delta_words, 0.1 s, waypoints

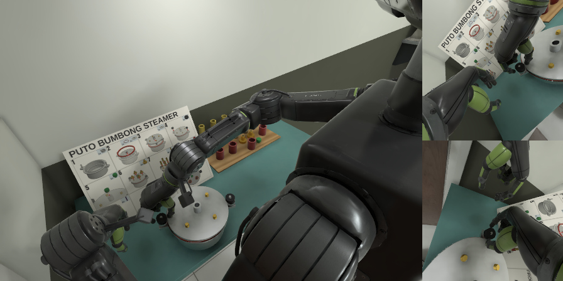R -174 540 341, 0 100 0, -98 0 -19, 19, tips 11 23 125, 18 71 126, 7 44 73, -10 41 66, -21 39 60. L -245 499 263, 0 100 0, 35 0 -94, 36, tips 15 -21 124, 24 -72 125, 7 -72 125, -10 -40 66, -21 -39 60. Base. Camera 1470, -4 62 78, 100 6 0

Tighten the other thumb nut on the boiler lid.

R down 1 away 1 close 13t486509500i514491500m500500499r500500499l500500500 L right 0 close 1t500500500m500500500r500500500l500500500 B500501500
